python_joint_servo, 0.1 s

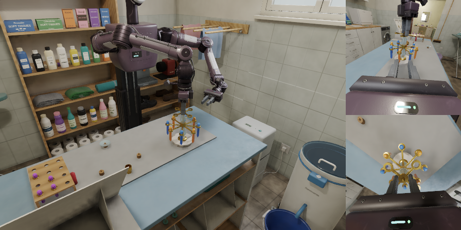R joints 106 2 -121 60 -71 29 -76, 592 -36 1018, 0 0 -100, -71 71 0, 27. L joints 70 62 -113 83 20 52 -110, 536 190 976, 25 -95 -16, -97 -25 0, 25. Torso joints 791. Base. Camera 1290 -660 1521, -68 54 -49, 62 79 1
right.servo_j([1.851, 0.028, -2.109, 1.041, -1.244, 0.501, -1.333])
right.gripper.move(0.027)
left.servo_j([1.223, 1.090, -1.976, 1.444, 0.353, 0.910, -1.921])
left.gripper.move(0.025)
torso.move(0.791)
base.move(0.000, 0.000, 0.000)

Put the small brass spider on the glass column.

right.servo_j([1.850, 0.028, -2.109, 1.042, -1.243, 0.500, -1.333])
right.gripper.move(0.042)
